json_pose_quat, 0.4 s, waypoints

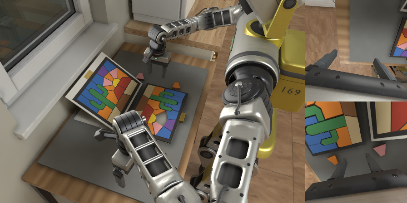R 394 -172 77, 0 1 -100, 100 -1 0, 57. L 296 341 170, 1 0 -100, -18 -98 0, 110. Base. Camera 132 637 839, 22 -63 -75, -94 -33 0
{"right": {"position": [0.394, -0.172, 0.077], "rotation": [0.003, -0.711, -0.703, -0.001], "gripper": 0.057}, "left": {"position": [0.296, 0.341, 0.170], "rotation": [0.001, 0.996, -0.088, 0.004], "gripper": 0.110}, "base": [0.000, 0.000, 0.000]}

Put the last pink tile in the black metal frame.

{"right": {"position": [0.464, -0.189, 0.057], "rotation": [0.001, -0.741, -0.672, 0.001], "gripper": 0.062}, "base": [-0.001, 0.000, 0.000]}
